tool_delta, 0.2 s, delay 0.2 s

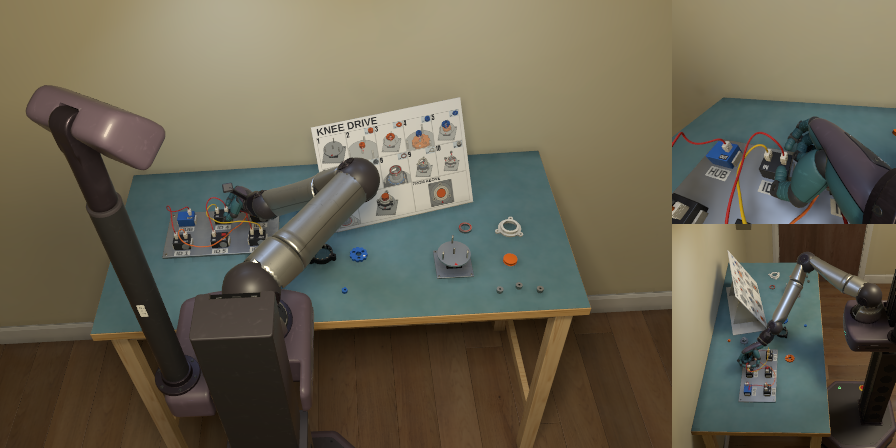R -407 1392 1395, -67 74 4, 2 -3 100, 14, tips 17 27 107, 17 68 108, 7 44 74, -10 41 65, -21 39 60. Base. Camera 1429, -5 72 69, 100 7 0

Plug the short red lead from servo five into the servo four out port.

R505501498500500500501t500499500i500501500m500500500r500500501l500500500 B500500500
